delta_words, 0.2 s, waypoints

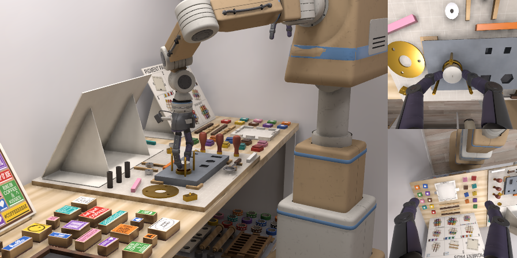R 317 139 2068, 0 100 0, -56 0 -83, 126, tips 0 -74 146, 0 74 147. L -27 470 1560, 2 100 -2, 37 1 93, 33, tips 0 25 146, 0 -24 146. Base. Camera 540, 0 23 97, 100 -1 0

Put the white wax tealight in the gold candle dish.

R right 0 L down 5 close 15t500492498i500512497 B500500500
